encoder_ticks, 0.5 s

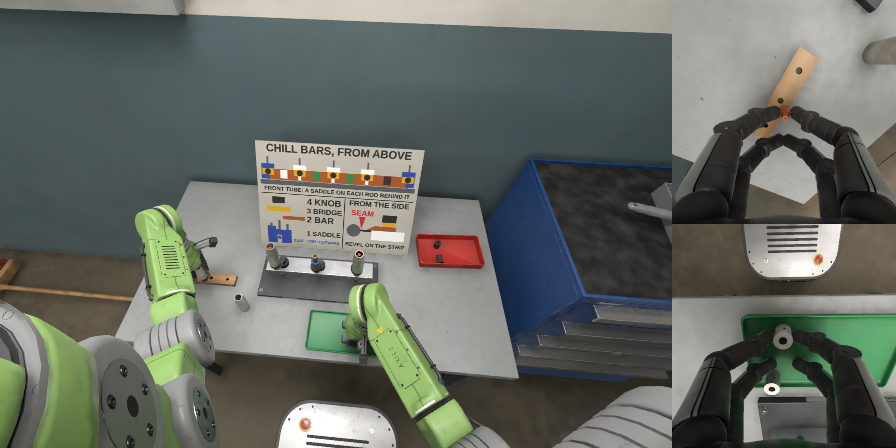R joints -31 -28 42 72 147 104 88, 336 -42 786, 0 0 -100, -1 100 0, 19, tips 18 -18 147, 18 17 146, -18 17 146, -18 -17 146. L joints 32 3 36 49 146 108 143, 464 435 828, 0 0 -100, -87 -49 0, 9, tips 19 13 146, 18 -11 147, -18 -6 145, -18 6 145. Torso joints 810. Base. Head 5 55. Camera 104 8 1646, 57 5 -82, 9 -100 0
1693,1727,2529,2868,3724,3232,3050,19,18,-18,147,18,17,146,-18,17,146,-18,-17,146,2409,2086,2459,2611,3707,3272,3678,9,19,13,146,18,-11,147,-18,-6,145,-18,6,145,810,0,0,2048,2104,2673

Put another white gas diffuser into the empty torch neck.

1695,1729,2529,2866,3724,3232,3048,19,18,-18,147,18,18,147,-18,9,147,-18,-9,146,2409,2086,2459,2611,3707,3272,3678,0,19,4,142,19,2,141,-18,6,140,-18,-6,140,810,0,0,2048,2105,2673
